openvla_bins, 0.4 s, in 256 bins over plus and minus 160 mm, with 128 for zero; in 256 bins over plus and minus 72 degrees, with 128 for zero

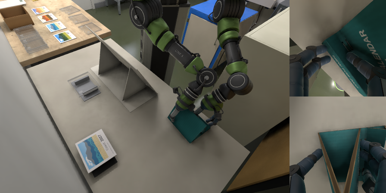R 167 94 733, -5 63 77, 84 -40 38, 71, tips 0 -38 146, 12 50 147, -12 50 147. L 283 119 726, -5 78 63, -99 -11 5, 33, tips 0 25 145, 12 -29 146, -12 -21 146. Base. Camera 654, 5 -62 -78

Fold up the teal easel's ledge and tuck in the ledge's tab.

128 128 128 128 128 128 113 128 128 128 128 128 128 128 128 128 129 128 128 128 129 129 36 128 128 128 128 128 128 128 128 128 128 128 128
